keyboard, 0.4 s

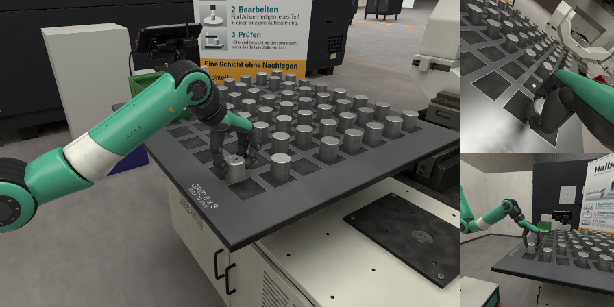R 0 400 678, 0 100 0, 77 0 64, 41, tips 21 28 153, 31 87 155, 6 90 154. Camera 439, -1 48 88, 100 2 0

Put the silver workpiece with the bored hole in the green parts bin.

> r10 w1 x15
